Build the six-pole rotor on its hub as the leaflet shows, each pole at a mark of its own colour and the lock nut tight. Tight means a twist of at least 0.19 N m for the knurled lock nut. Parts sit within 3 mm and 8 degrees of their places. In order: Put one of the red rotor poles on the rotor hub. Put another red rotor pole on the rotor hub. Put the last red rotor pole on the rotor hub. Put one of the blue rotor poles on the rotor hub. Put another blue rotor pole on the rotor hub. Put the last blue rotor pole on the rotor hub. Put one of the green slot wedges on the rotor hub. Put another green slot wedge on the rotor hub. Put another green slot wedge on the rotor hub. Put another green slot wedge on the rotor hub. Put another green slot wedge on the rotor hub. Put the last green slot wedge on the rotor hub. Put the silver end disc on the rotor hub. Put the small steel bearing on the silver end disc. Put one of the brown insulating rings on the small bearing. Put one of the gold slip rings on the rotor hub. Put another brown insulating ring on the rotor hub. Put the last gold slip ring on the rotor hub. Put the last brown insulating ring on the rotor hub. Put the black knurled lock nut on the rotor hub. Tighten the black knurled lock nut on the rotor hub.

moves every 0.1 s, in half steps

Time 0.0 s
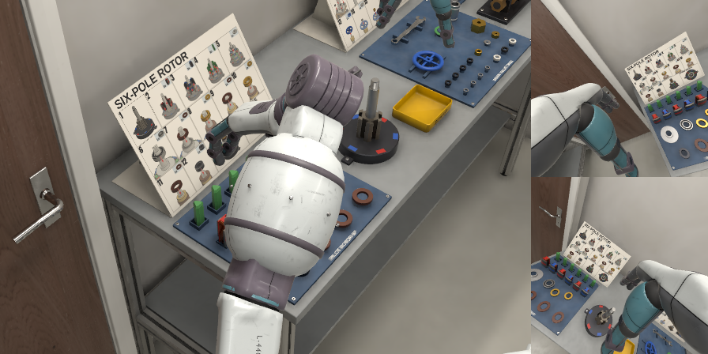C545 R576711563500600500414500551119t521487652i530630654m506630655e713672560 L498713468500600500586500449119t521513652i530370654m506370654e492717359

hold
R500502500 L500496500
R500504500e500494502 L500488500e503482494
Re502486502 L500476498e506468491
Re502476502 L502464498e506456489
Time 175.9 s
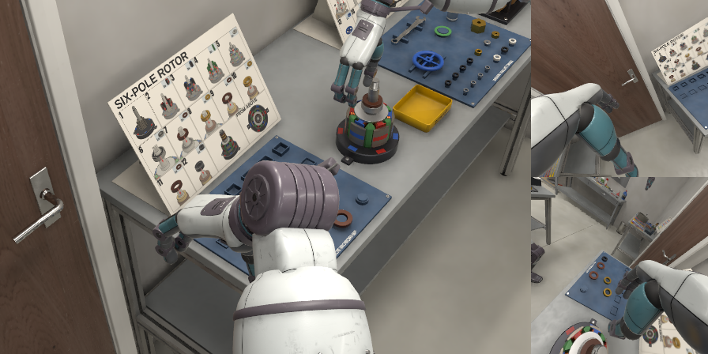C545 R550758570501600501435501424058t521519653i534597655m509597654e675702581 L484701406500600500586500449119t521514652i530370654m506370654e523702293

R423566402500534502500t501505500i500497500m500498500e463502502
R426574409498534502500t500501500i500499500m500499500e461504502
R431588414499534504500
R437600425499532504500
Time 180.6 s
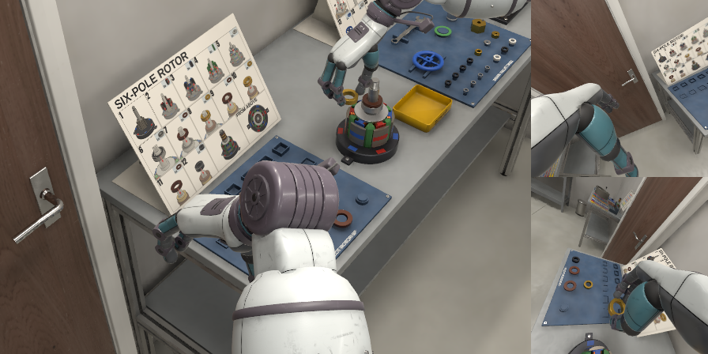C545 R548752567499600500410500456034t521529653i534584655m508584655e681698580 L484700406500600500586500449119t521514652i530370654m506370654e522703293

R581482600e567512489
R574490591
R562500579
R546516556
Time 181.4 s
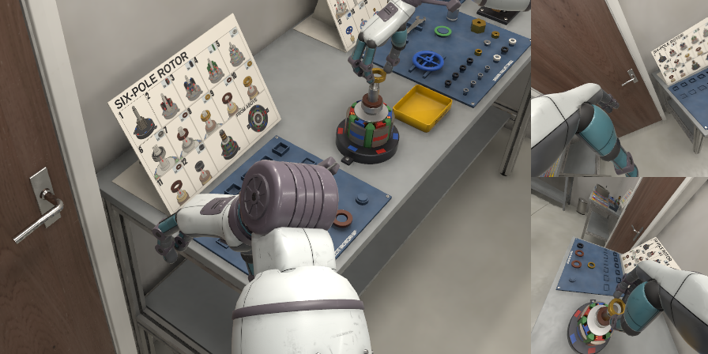C545 R564755588500600500410500456034t521529653i534584655m508584655e695703578 L484700406500600500586500449119t521514652i530370654m506370654e522703293

hold
hold
hold
hold
R498512500
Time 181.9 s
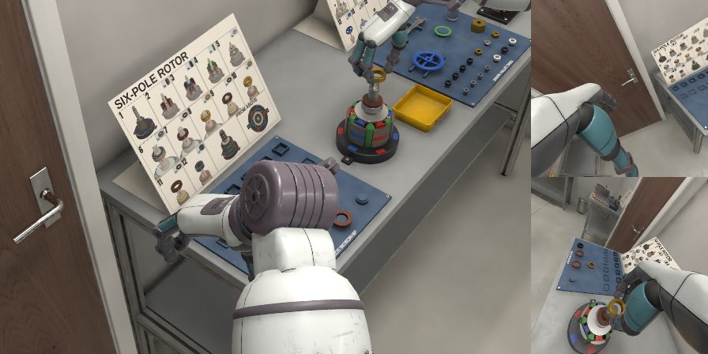C545 R564755588500600500410500456034t521529653i534584655m508584655e695703578 L484700406500600500586500449119t521514652i530370654m506370654e522703293

R496524499
R498536500
R498538502
R500548502e498504502
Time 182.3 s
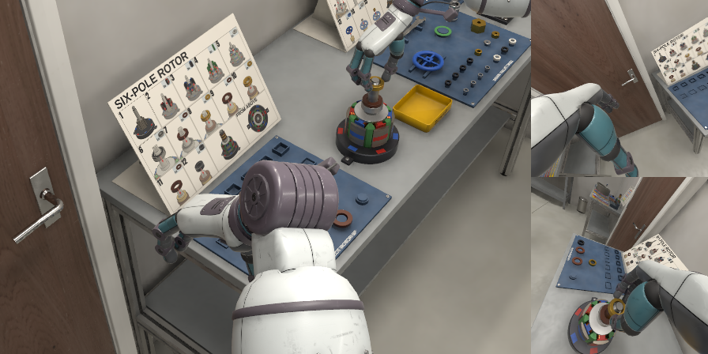C545 R564762588500600500410500456034t521529653i534584655m508584655e695705578 L484700406500600500586500449119t521514652i530370654m506370654e522703293

R500552500t501509499i499496499m501497499e496504501
R500544500t500503500i499498500m500499500
R500532498t500499500i500501500m499500500
R500518500m499501500
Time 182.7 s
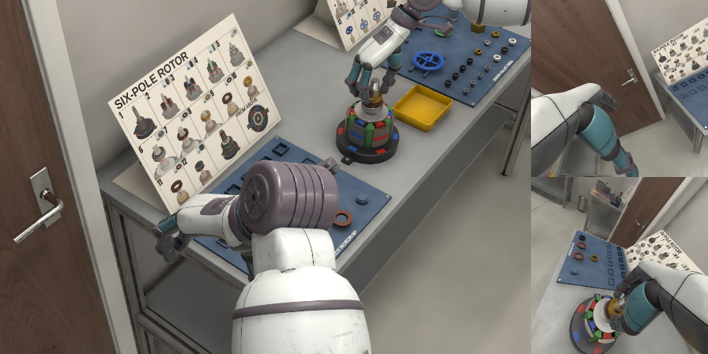C545 R564771588500600500410500456037t521528654i534585655m508584655e694706578 L484700406500600500586500449119t521514652i530370654m506370654e522703293

R500510498t500499500i500501500
Ri500501500m500501500
Rt500497500i500503500m500503500
Rt500493499i500508499m501509499
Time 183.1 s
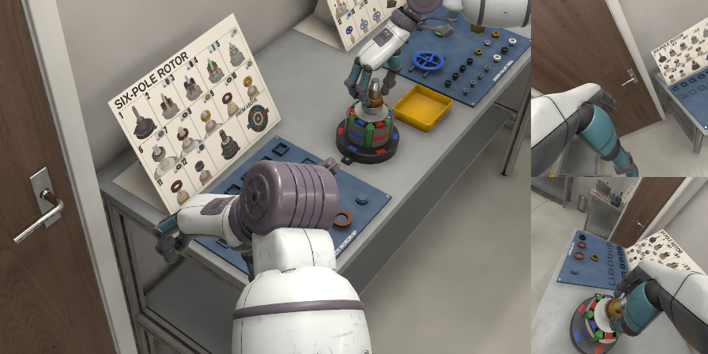C545 R564771588500600500410500456041t521526654i534588655m508587655e694706578 L484700406500600500586500449119t521514652i530370654m506370654e522703293

Rt500492499i500509499m501510499
Rt500496500m501506500
Ri499503500
hold
R500498500
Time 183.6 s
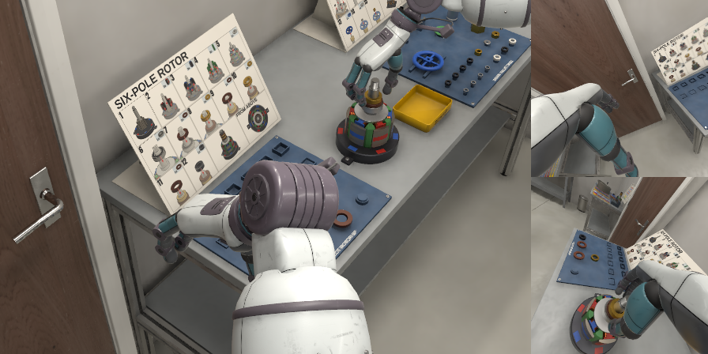C545 R564771588500600500410500456055t521520653i534596654m509595655e694706578 L484700406500600500586500449119t521514652i530370654m506370654e522703293

hold
hold
hold
R500470500
R498438498
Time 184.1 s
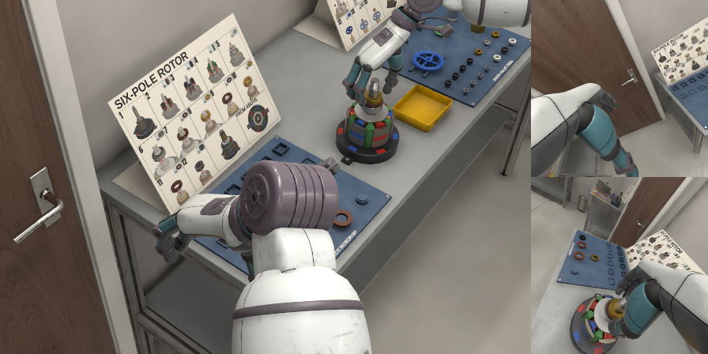C545 R564770588500600500410500456055t521520653i533596654m509595655e695706578 L484700406500600500586500449119t521514652i530370654m506370654e522703293

R494406487500498500500
R491402468500494500500m500501500e491476503
R479434432500488500500e483478503
R468482398500482500500e472484508
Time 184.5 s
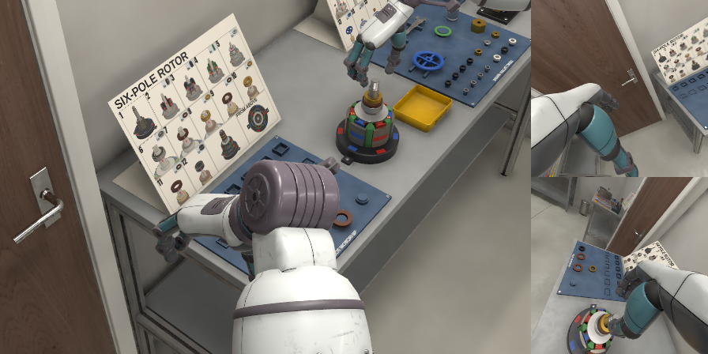C545 R562752581499600500412500453055t521520653i533596654m509596655e694702578 L484700406500600500586500449119t521514652i530370654m506370654e522703293

R461522378500482498500e464494508
R459532380500484500500t501499500i500501500m500501500e460494508
R462538382498484500500e456494509
R464544385498484500500t500498500m500501500e450500506
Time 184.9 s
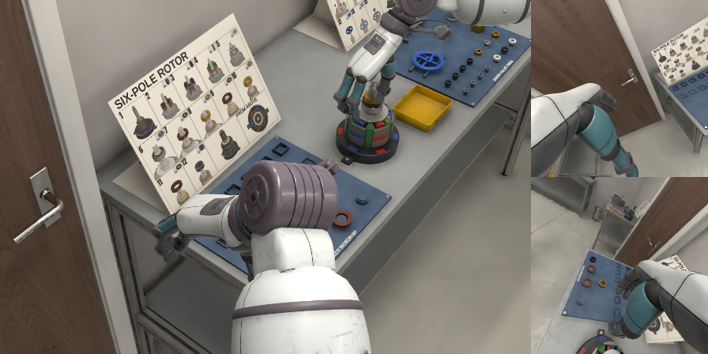C545 R555758558500600501418501443056t521520653i533596654m509597655e686701580 L484700406500600500586500449119t521514652i530370654m506370654e522703293

R464554385498482500500i500501500e442502509
R462562386498480502500e432504507
R463574393498480502500e430510507
R466582399500484502500i500501500m500501500e428514504 Le502496498
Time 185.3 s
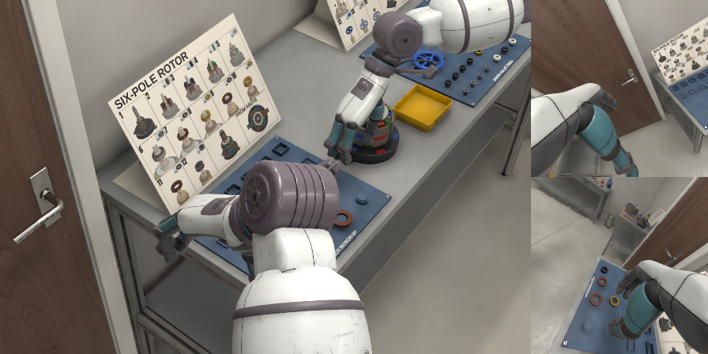C545 R547769535500600500426501433058t521519653i533597654m509597655e673701581 L484700406500600500586500449119t521514652i530370654m506370654e522703294

R473598417500486502500e435526503
R480600436500488502500e439530500
R492600460498490500500e459536501
R495578481498492502500e474530500
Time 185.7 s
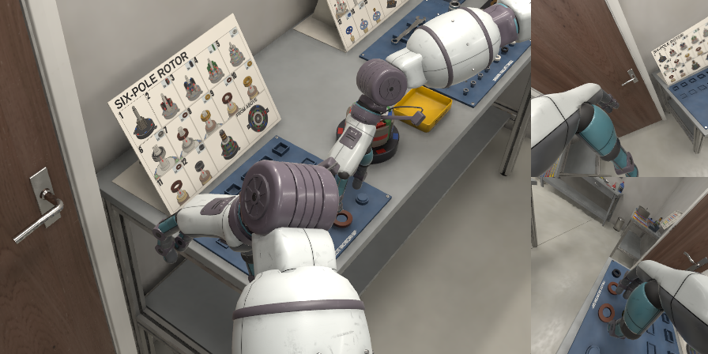C545 R543788521501600501432501426059t521518653i533598654m509598655e660706581 L484700406500600500586500449119t521514652i530370654m506370654e522702293

R501550494
R500518500500498502500
hold
hold
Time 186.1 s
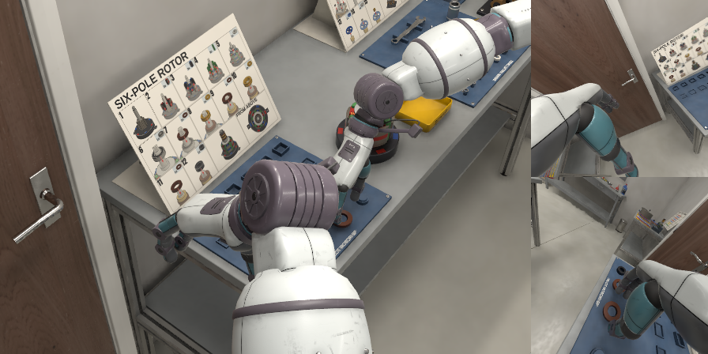C545 R543795520500600500434500425059t521518653i533598654m509598655e659709581 L484700406500600500586500449119t521514652i530370654m506370654e522702293

hold
R498524500
R498544500t500502500i500499500m500498500
R500548500t500506500i500495500m500494500
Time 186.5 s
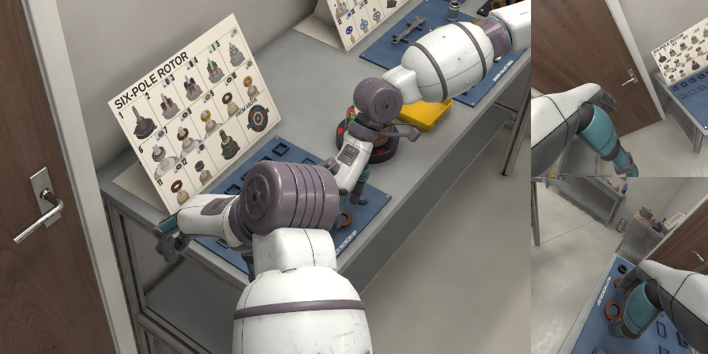C545 R543799520500600500434500425059t521519653i533598654m509598655e658711581 L484700406500600500586500449119t521514652i530370654m506370654e522702293

R498532502t500509500i500492500m500491500
R500520500t500511500i500490500m500490500
R500510500t500504500i500496500m500494500
R500504500t500499499i500501500m500499499
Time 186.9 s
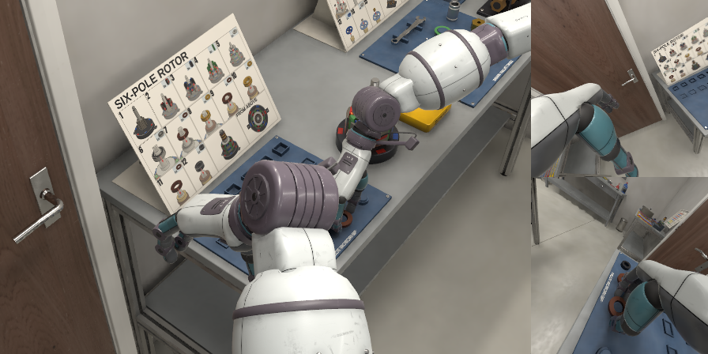C545 R543803520500600500434500425042t521526654i534589655m509589655e657713581 L484700406500600500586500449119t521514652i530370654m506370654e522702293

Rt501506499i500499500m500497499
Rt501513497i500495499m500494498
Rt501517497i499493499m500492498
hold
Ri499492499m499491498
hold
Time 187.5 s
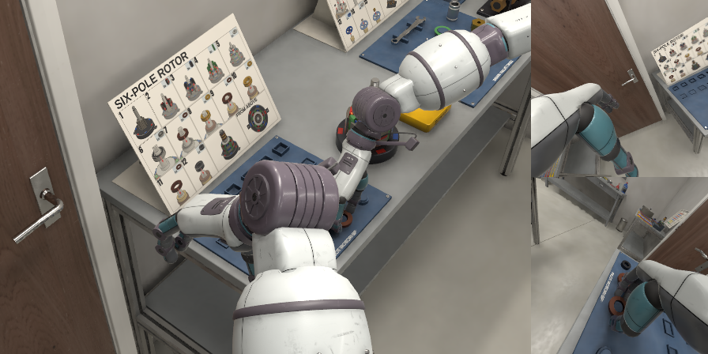C545 R543804520500600500434500425040t522528653i533589654m509588654e657713581 L484700406500600500586500449119t521514652i530370654m506370654e522702293

R500496500e496490499
R500488500t501516497
R498464500
R496434501
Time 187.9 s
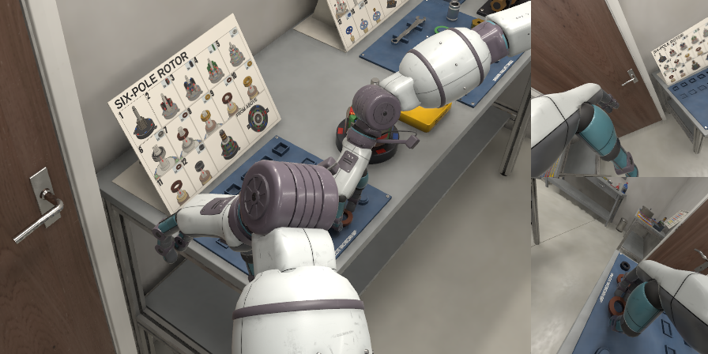C545 R543801520500600500434500425040t522528653i534589655m509588655e657711581 L484700406500600500586500449119t521514652i530370654m506370654e522702293

R497400506e518464501
R502380511e524454500
R509368522e535454500
R514368541e541460499
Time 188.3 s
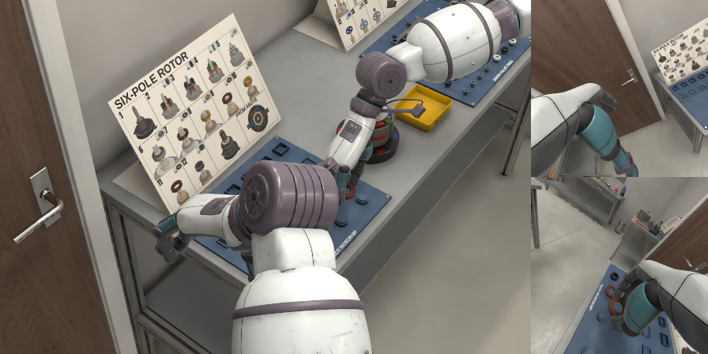C545 R543779522499600500434500425040t522528653i534589655m509588655e662703581 L484700406500600500586500449119t521514652i530370654m506370654e522703293

R522384562e547470498
R525398585e551476498
R532422604e554486495
R537450620e553500497
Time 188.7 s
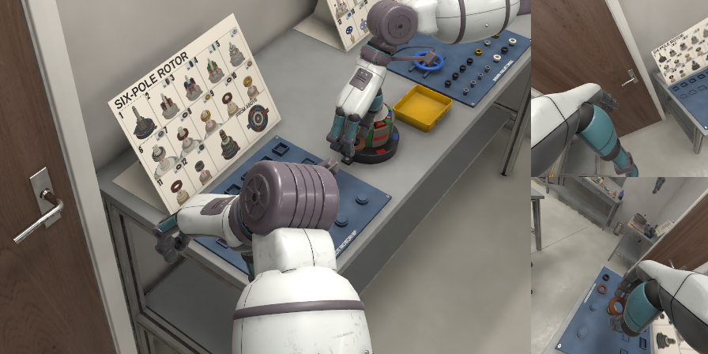C545 R548758538499600500434499425040t522528653i534589655m508588655e673699581 L484701406500600500586500449119t521514652i530370654m506370654e522703293

R540466630e547504498
R543480633
R543486631
R544490629e525508498
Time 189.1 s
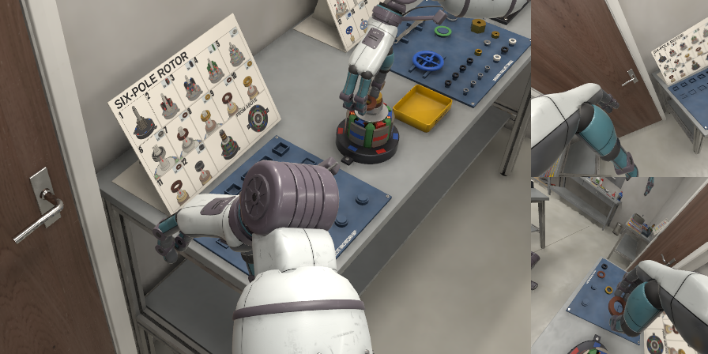C545 R556753563499600499434499425040t522528653i534588655m508588655e682701580 L484700406500600500586500449119t521514652i530370654m506370654e522703293

R541492622e514502498
R535500609e508500499
R527516583
R515530555
